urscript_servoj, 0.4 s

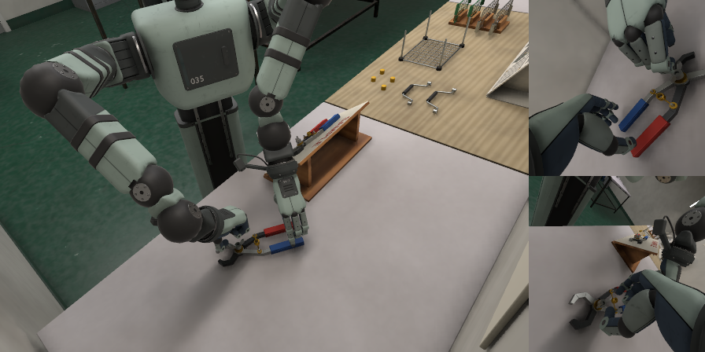R joints 113 20 36 80 12 -58 -125, 493 -102 57, 0 3 -100, -52 86 2, 15, tips 14 20 91, 14 59 92, 6 37 62, -8 34 55. L joints 124 -3 38 109 36 20 7, 505 22 44, 2 1 -100, -99 14 -2, 48, tips 13 -14 105, 18 -85 106, 3 -64 105, -10 -67 102. Torso joints 730. Base. Camera 966 -157 675, -69 21 -69, 39 92 -11
servoj([1.9796, 0.3522, 0.6224, 1.4012, 0.2039, -1.0045, -2.1872]) # right
rq_move(208) # right
set_thumb([0.014, 0.020, 0.091]) # right
set_index([0.014, 0.059, 0.092]) # right
set_middle([0.006, 0.037, 0.062]) # right
set_ring([-0.008, 0.034, 0.055]) # right
servoj([2.1700, -0.0477, 0.6696, 1.9023, 0.6328, 0.3410, 0.1146]) # left
rq_move(103) # left
set_thumb([0.013, -0.014, 0.105]) # left
set_index([0.018, -0.085, 0.106]) # left
set_middle([0.003, -0.064, 0.105]) # left
set_ring([-0.010, -0.067, 0.102]) # left
set_torso([0.730])
set_base([0.000, 0.000, 0.0000])

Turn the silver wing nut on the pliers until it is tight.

servoj([1.9635, 0.1005, 0.4262, 1.1843, 0.0676, -1.3437, -2.4941]) # right
rq_move(210) # right
set_index([0.015, 0.059, 0.091]) # right
set_middle([0.006, 0.037, 0.061]) # right
servoj([2.1707, -0.0471, 0.6696, 1.9033, 0.6325, 0.3413, 0.1146]) # left
rq_move(119) # left
set_thumb([0.013, -0.015, 0.105]) # left
set_index([0.018, -0.076, 0.106]) # left
set_ring([-0.010, -0.065, 0.102]) # left
set_base([0.000, 0.000, 0.0003])
